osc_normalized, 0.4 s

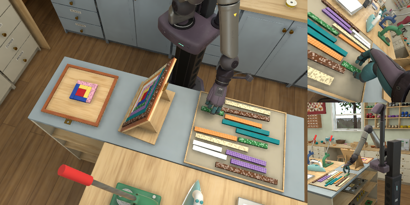R 275 416 934, 0 0 -100, 90 44 0, 28, tips 15 26 124, 24 68 125, 6 68 125, -10 40 66, -22 39 60. Base. Camera 819 525 1894, -33 -31 -89, -70 72 1

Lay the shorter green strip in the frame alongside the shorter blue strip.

[0.004, -0.006, -0.072, 0.000, 0.000, 0.000, 0.42, 0.000, 0.000, 0.000, 0.000, 0.000, 0.000, 0.000, 0.000, 0.000, 0.000, 0.000, 0.000, 0.000, 0.000, 0.000, 0.000, 0.000, 0.000]
